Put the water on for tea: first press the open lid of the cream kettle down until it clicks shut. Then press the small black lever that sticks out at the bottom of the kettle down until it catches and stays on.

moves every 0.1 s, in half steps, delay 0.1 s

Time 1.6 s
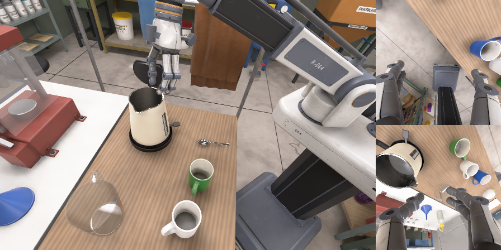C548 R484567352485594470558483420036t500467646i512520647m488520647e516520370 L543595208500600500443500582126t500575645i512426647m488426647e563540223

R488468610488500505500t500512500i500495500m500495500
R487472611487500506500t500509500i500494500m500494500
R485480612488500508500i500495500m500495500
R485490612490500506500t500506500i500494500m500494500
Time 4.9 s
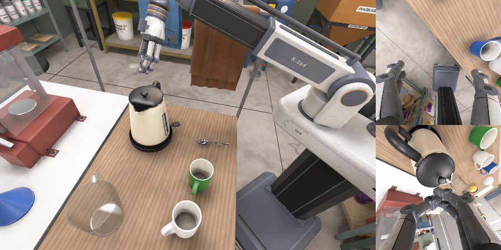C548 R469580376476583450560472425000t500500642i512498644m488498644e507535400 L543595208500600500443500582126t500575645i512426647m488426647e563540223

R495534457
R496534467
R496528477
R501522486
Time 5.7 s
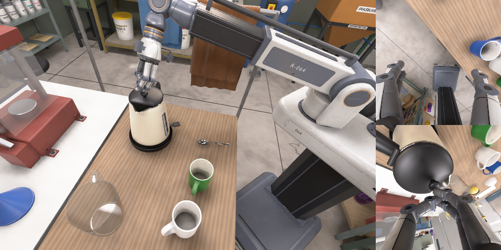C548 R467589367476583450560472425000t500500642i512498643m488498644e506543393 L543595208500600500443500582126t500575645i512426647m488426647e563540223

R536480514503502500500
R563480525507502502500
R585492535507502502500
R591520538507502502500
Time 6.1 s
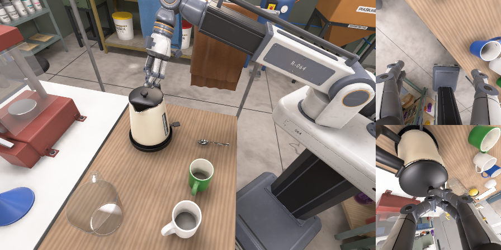C548 R479587372475585453560476424000t500500642i512498644m488498644e518541395 L543595208500600500443500582126t500575645i512426647m488426647e563540223

R584546536508502501500
R570568530508500501500
R555582524508500501500
R538592517511502501500
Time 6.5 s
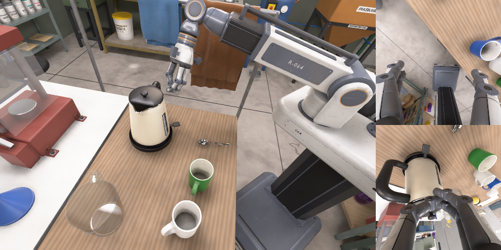C548 R493598378473587458559480422000t500500642i512498644m488498644e531548397 L543595208500600500443500582126t500575645i512426647m488426647e563540223

R525598510511502501500
R512602505510502502500
R501600502508502501500
R493590498
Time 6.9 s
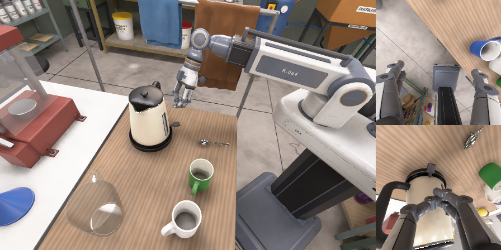C548 R497622381472589465558487420000t500500642i512498644m488498644e538568395 L543595208500600500443500582126t500575645i512426647m488426647e563540223

R488576495506500500500
R490554495
R495532497
R499512498
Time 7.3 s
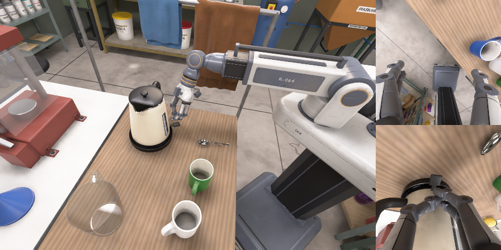C548 R494634380472590467558489420000t500500642i512498644m488498644e536577394 L543595208500600500443500582126t500575645i512426647m488426647e563540223

hold
hold
hold
R501504502
R501512502
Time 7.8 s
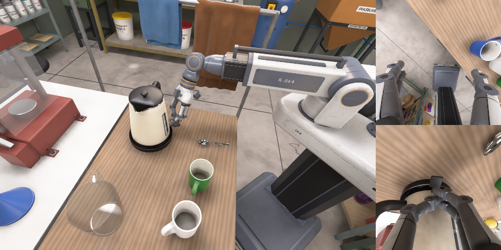C548 R494636380472590467558489420000t500500642i512498644m488498644e536578393 L543595208500600500443500582126t500575645i512426647m488426647e563540223

R501516502
R501516502
R501518502
R502516499
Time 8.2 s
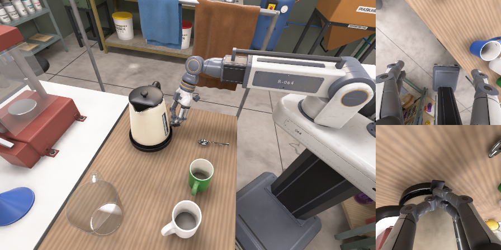C548 R494640380472590467558489420000t500500641i512498644m488498644e535582394 L543595208500600500443500582126t500575645i512426647m488426647e563540223

R502514499
R503510500
R501510502
R501506502
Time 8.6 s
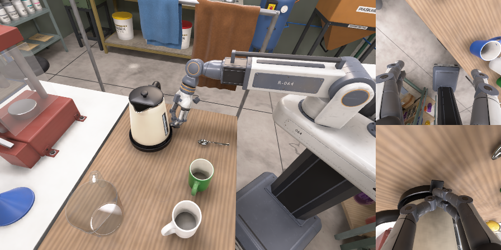C548 R494642380471590467558489420000t500500641i512497643m488498644e535583393 L543595208500600500443500582126t500575645i512426647m488426647e563540223

R505488503
R510462505t500520487i500485492m500483490
R516428507t500501501i500504502m500502501
R525406508t500461511i500545510m500536510
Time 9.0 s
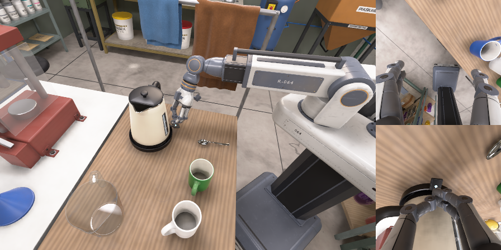C548 R495637380472590467558489419000t500500642i512497643m488498644e536580394 L543596209500600500443500582126t500575645i512426647m488426647e563540223

R528398508t500436507i500567505m500563506
R529398509t500435502i500560502m500567500
R530398511t500459494i500542493m500545493
R529404509t500479494m500522494
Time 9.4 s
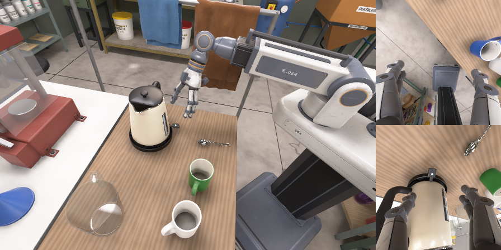C548 R501616382471590467558489419104t500438650i512559651m488560651e541565395 L543595208500600500443500582126t500575645i512426647m488426647e563540223

R524426506
R515452503
R507476502t500499499
hold
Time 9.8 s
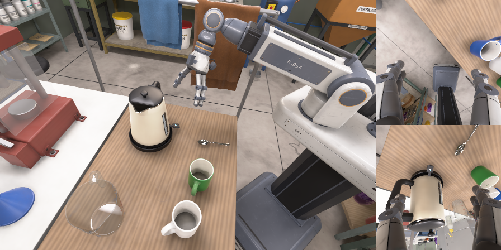C548 R505602383471590467558489419126t500425646i512574647m488573647e546553396 L543595208500600500443500582126t500575645i512426647m488426647e563540223

hold
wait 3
R501500502
hold
hold
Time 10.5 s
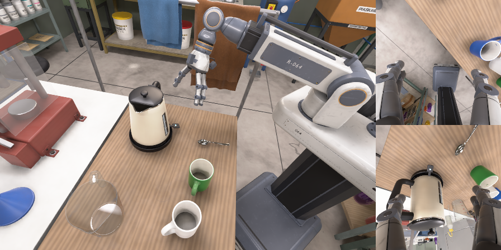C548 R505603384472590467558489419126t500425645i512574646m488573647e545552396 L543595208500600500443500582126t500575645i512426647m488426647e563540223

hold
hold
hold
hold
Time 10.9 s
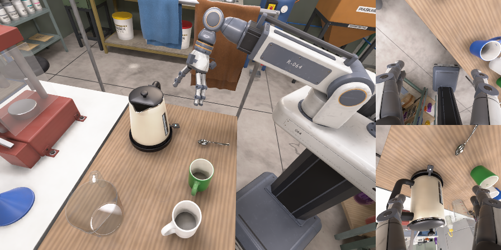C548 R505603384472590467558489419126t500425645i512574646m488573647e545552396 L543595208500600500443500582126t500575645i512426647m488426647e563540223

hold
hold
hold
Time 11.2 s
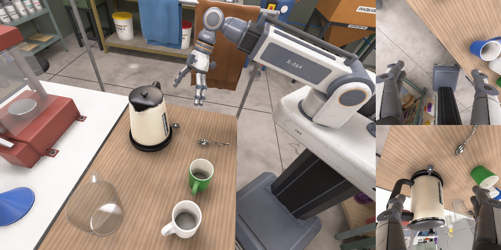C548 R505603384472590467558489419126t500425645i512574646m488573647e545552396 L543595208500600500443500582126t500575645i512426647m488426647e563540223

hold
hold
hold
hold
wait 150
done
